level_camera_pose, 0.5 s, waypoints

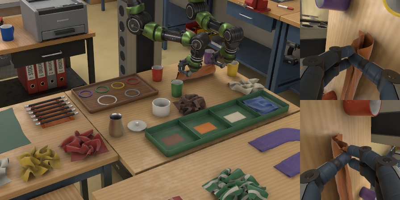R 181 910 1876, -39 65 65, -33 -76 56, 0, tips 0 -8 146, 12 4 147, -12 4 147. L 367 914 1988, -39 65 65, 44 75 -49, 0, tips 0 7 144, 12 -3 146, -12 -5 147. Base. Camera 1003, 1 50 86, 100 -1 0
R545728719461565565467424556000t500500500i500500500m500500500 L592728747461565565544575451000t500500500i500500500m500500500 B500500500

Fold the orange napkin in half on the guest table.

R548731715459561568469421553000t500520490i500486493m500484492 L594732743459562567542578454000t500485493i500511494m500513494
